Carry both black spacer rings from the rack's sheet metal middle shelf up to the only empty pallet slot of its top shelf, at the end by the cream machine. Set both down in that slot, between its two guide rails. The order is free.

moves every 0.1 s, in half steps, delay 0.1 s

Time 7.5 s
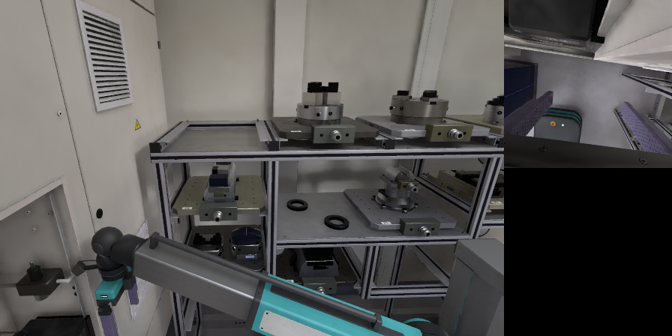C519 R408664395500600500496500600128e432600389

hold
R510500507499502502500
R525498519501504504500
R548494534499508508500
R567492547501512511500
R583492556500514513500
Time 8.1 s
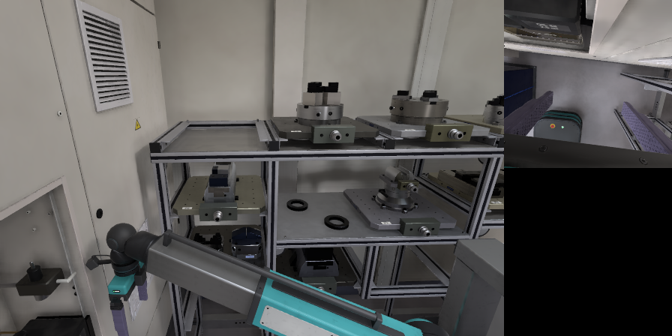C519 R415664400496600500501500600128e439600392

R590492560500516513500
R589492562501518511500
R587490562501518509500
R587488564503516509500
R587488568503516509500
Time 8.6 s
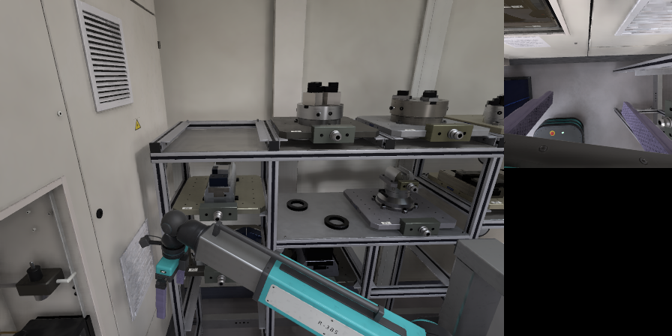C519 R438661416485599502516500599128e468599403

R588488566503518509500
R589488562502518507500
R592488561502516507500
R591486563504516508500
R592484565504518508500
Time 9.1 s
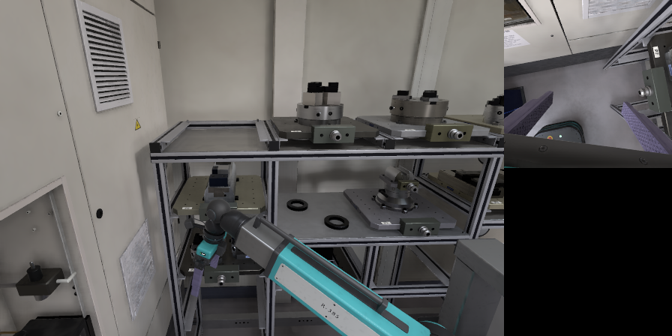C519 R462658433477597507531501595128e495598414

R590486567504518508500
R590486567504518508500
R588484566504518506500
R590484567506518506500
R590482567506516506500
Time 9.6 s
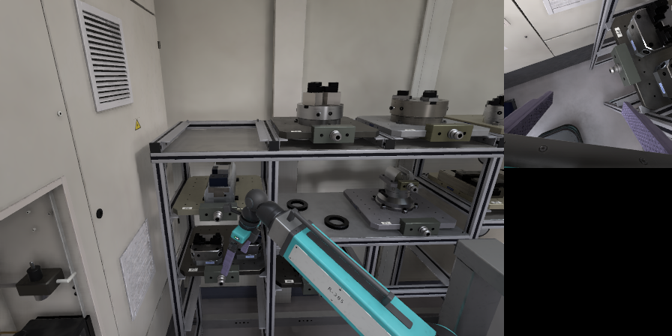C519 R486654451471595514546501589128e520597423

R592482567506516506500
R591484569506518506500
R591486569506518508500
R592486567506518506500
R592486565506518506500
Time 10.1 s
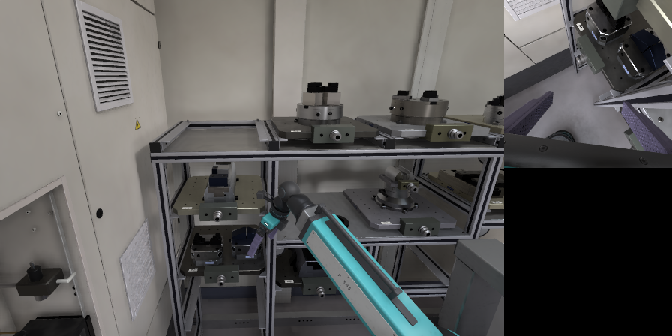C519 R511649469467591523559501581128e544596432

R590484567508518507500
R589484569508518507500
R590486573508520507500
R588488581510520507500
R582490585510520507500
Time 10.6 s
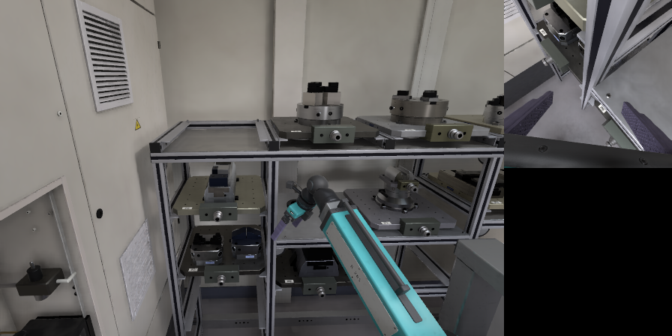C519 R535645487465587535572501570128e565595440

R574492591510520507500
R566492595512520508500
R559490599513522506500
R552488605513524506500
R545486609513524506500
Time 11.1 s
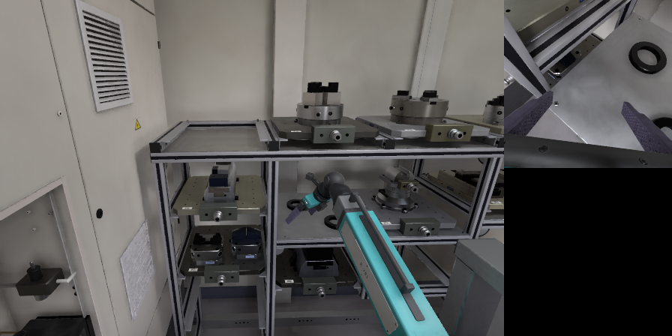C519 R554643512467580549583500555128e580596453

R538486609513522506500
R532490611513522506500
R527496614513522504500
R518504615510520503500
R508510614508516502500
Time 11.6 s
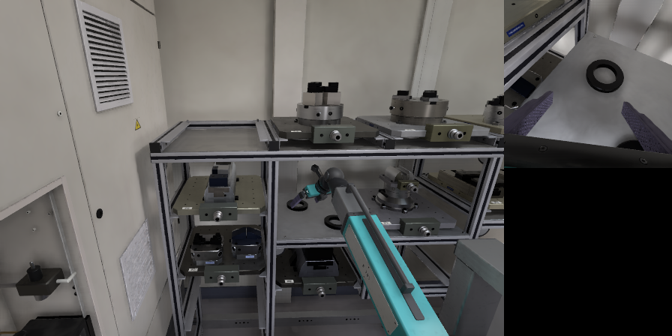C519 R563641542474573563593500538128e584597472

R499516607508514501500
R494524597506510500500
R489526579504506501500
R490526558
R491520533
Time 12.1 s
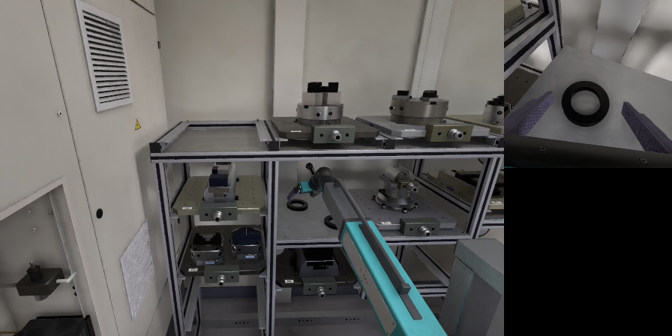C519 R563646567479570568596500529128e581603494

hold
hold
hold
R497500501502500501500
R494510504508500502500
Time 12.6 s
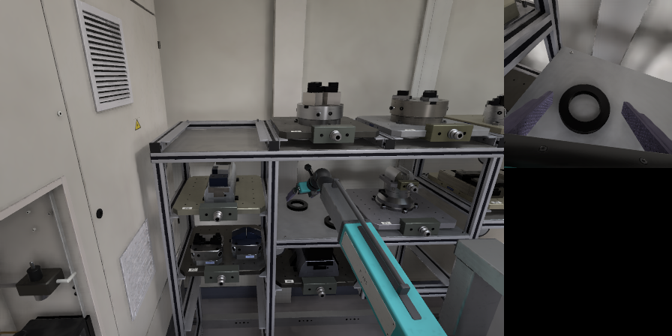C519 R562648570479569569596500529128e580605498

R493524510512500502500
R491538516514500502500
R489546520511500504500
R492544518
R496534513502500501500
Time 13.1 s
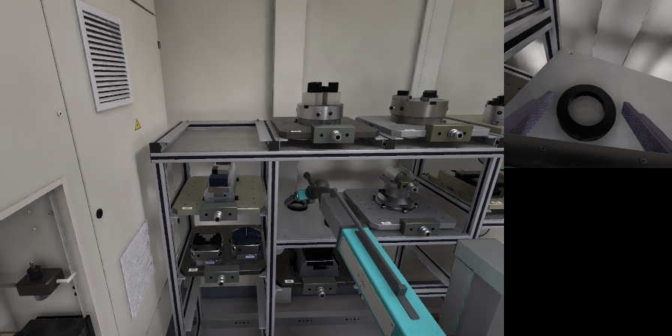C519 R560657574477562575596500529128e579616496

R498518506
hold
hold
R500500500500500500460
R500500500500500500460
R500500500500500500460
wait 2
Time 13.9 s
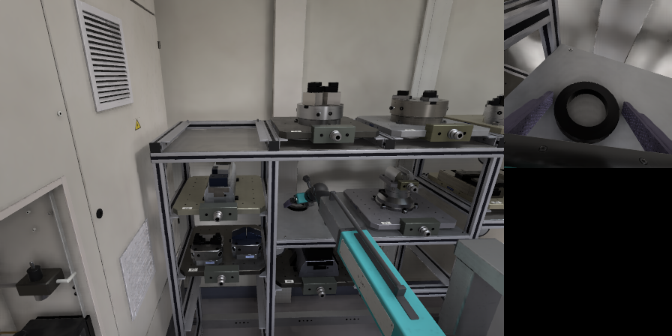C519 R560660575477562575596500529122e579620497

R500500500500500500460
R499500502500500500490
R499500502500500500490
R499500502500500500490
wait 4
R499488502
R500474500
R502456494502500501500
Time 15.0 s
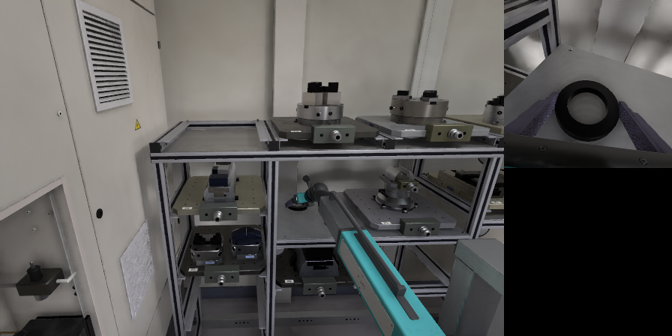C519 R560660575477562575596500529110e579620498

R505450485
R504462487
R502480494
hold
R501496498
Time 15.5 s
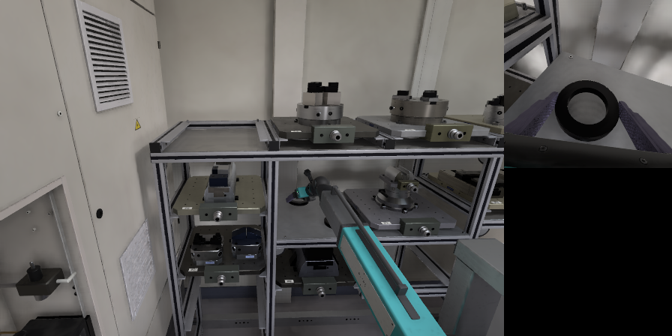C519 R561652573477562575596500529110e579613496

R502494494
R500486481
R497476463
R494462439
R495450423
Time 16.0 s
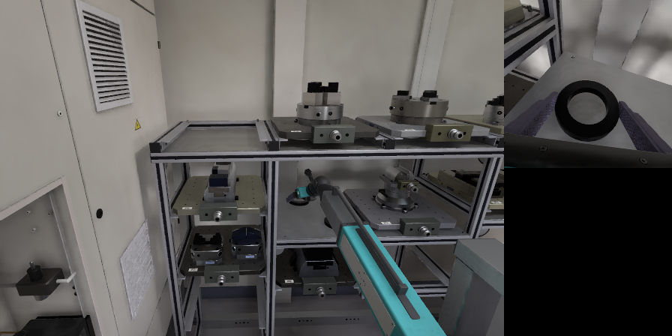C519 R560649568477562575596500529110e579611492

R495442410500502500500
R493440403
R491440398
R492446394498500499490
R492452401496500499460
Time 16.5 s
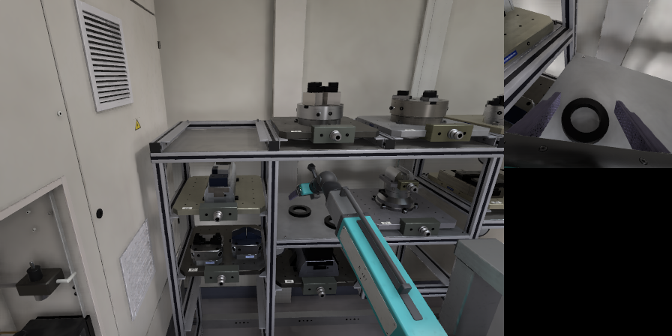C519 R559634543478562576596500528100e578600470

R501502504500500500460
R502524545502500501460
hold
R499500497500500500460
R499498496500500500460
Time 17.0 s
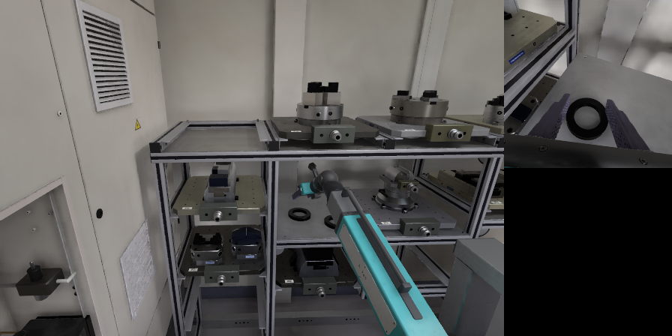C519 R559633541478562576596500528060e578598465

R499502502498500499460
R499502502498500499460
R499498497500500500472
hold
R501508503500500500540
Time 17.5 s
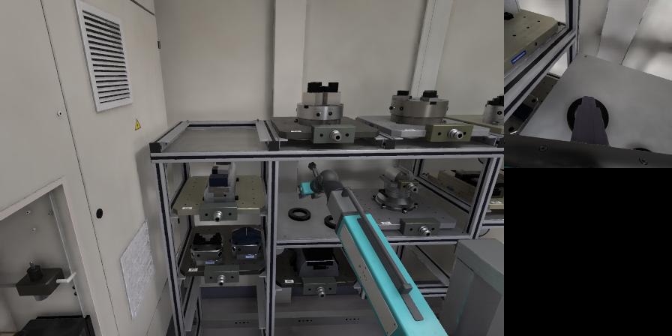C519 R559632541478562575596500528000e578598465

R503524505496500499540
R504542506492500498540
R506558508490500497540
R506562508490500497540
R506554506490500497540
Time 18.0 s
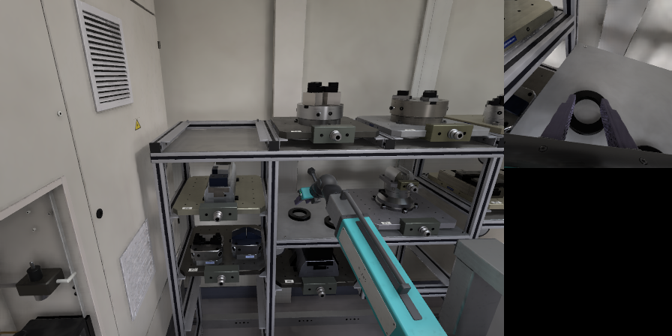C519 R560643543479566572596500528056e578602468

R504538506492500498540
R501520503496500499540
R500504500498500499522
hold
hold
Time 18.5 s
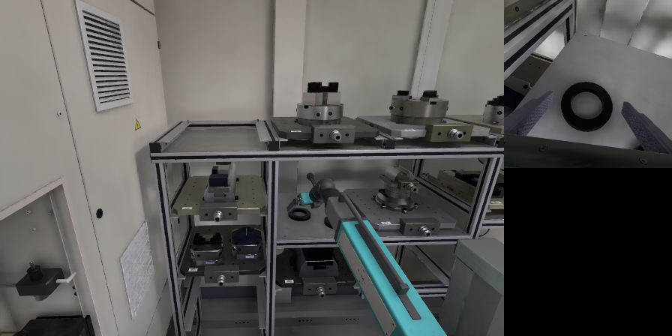C519 R560649543480570569596500528128e578607471

R498510508508500501500
R497520516514500502500
R495530522513500504500
R496534526511500504500
R495536523
